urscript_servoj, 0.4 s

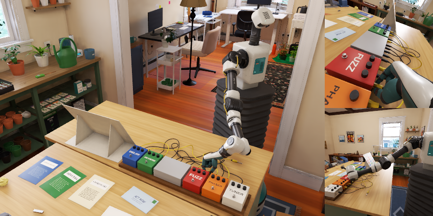R joints 46 26 29 -20 -88 138, 451 -617 47, 20 -27 -94, -86 -51 -3, 0, tips 12 36 123, 16 58 125, 7 45 63, -10 43 56, -22 42 51. Torso joints 430. Base. Camera 1366 -1306 1051, -80 37 -48, 42 91 0
servoj([0.7984, 0.4559, 0.5025, -0.3544, -1.5306, 2.4049])
rq_move(254)
set_thumb([0.012, 0.036, 0.123])
set_index([0.016, 0.058, 0.125])
set_middle([0.007, 0.045, 0.063])
set_ring([-0.010, 0.043, 0.056])
set_little([-0.022, 0.042, 0.051])
set_torso([0.430])
set_base([0.000, 0.000, 0.0000])

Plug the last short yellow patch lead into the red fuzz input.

servoj([0.8608, 0.4581, 0.3867, -0.3839, -1.4601, 2.4186])
set_thumb([0.019, 0.068, 0.107])
set_index([0.023, 0.025, 0.106])
set_middle([0.007, 0.044, 0.063])
set_ring([-0.010, 0.044, 0.056])
set_little([-0.021, 0.041, 0.051])
